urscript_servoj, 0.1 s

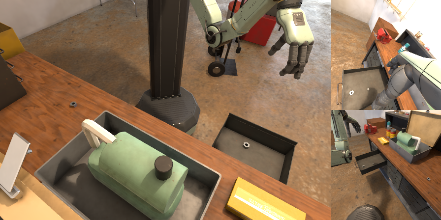R joints -22 46 105 -14 -115 12, 683 214 539, 0 0 -100, 100 0 0, 104, tips 19 -13 148, 24 125 149, 5 96 145, -16 104 146. Torso joints 608. Camera 1140 -312 920, -64 16 -75, 22 98 3
servoj([-0.3842, 0.7987, 1.8377, -0.2523, -2.0101, 0.2025])
rq_move(24)
set_thumb([0.019, -0.013, 0.148])
set_index([0.024, 0.125, 0.149])
set_middle([0.005, 0.096, 0.145])
set_ring([-0.016, 0.104, 0.146])
set_torso([0.608])

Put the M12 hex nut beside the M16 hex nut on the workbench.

rq_move(77)
set_index([0.019, 0.125, 0.148])
set_middle([0.007, 0.053, 0.096])
set_ring([-0.013, 0.048, 0.084])
